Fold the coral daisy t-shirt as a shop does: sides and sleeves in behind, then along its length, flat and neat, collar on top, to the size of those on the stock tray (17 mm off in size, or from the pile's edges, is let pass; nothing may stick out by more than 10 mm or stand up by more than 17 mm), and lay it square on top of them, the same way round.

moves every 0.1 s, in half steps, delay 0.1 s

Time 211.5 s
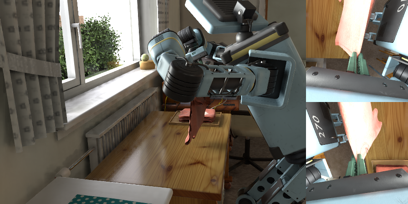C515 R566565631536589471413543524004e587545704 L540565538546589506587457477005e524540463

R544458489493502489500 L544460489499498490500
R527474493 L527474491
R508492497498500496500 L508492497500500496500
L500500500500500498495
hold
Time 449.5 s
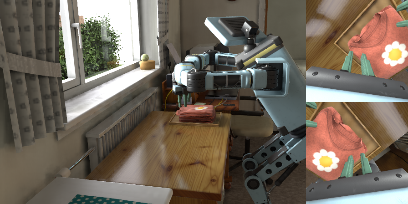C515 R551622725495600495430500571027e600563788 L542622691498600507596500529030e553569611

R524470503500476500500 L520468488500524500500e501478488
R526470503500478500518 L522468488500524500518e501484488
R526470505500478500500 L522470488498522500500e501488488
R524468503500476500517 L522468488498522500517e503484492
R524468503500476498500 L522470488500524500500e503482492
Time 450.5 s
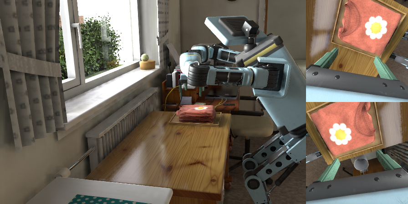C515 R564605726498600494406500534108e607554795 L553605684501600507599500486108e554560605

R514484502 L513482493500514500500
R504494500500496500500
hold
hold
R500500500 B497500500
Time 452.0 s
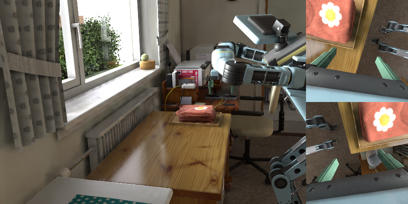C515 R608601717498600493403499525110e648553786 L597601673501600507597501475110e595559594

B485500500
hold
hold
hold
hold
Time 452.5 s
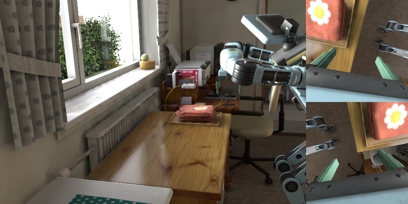C515 R615601715498600493403500525110e656553784 L604601672501600507597500475110e602559592

hold
hold
hold
hold
hold
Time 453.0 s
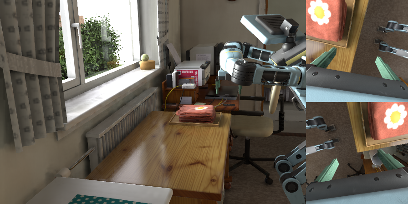C515 R615601715498600493403500525110e656553784 L604601672501600507597500475110e602559592

hold
hold
hold
hold
hold
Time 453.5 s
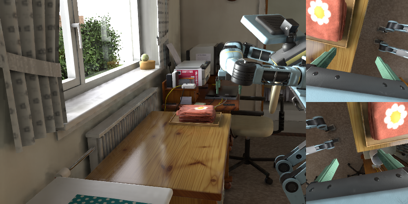C515 R615601715498600493403500525110e656553784 L604601672501600507597500475110e602559592

hold
hold
hold
hold
hold
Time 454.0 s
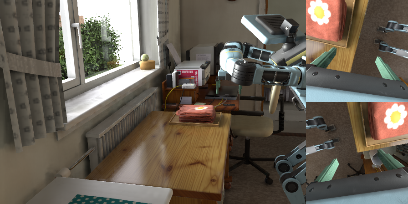C515 R615601715498600493403500525110e656553784 L604601672501600507597500475110e602559592

done
